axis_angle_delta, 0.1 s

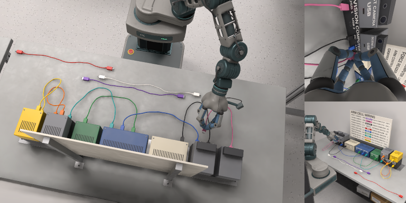R 600 338 125, 70 -11 -70, 37 -79 49, 9, tips 0 -20 155, 10 0 151, 0 8 151, -19 0 156. Base. Camera 927 152 1248, -33 -5 -94, -17 98 1

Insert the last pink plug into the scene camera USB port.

position: 2.6 0.2 -0.2; rotation: 0.11 0.05 0.99 6.0; gripper: 0.0; thumb: 0.0 2.3 -1.3; index: -2.2 0.0 -1.6; middle: 0.0 -2.2 -1.7; ring: 3.5 -0.1 -2.4
base: 0.0 0.0 0.0
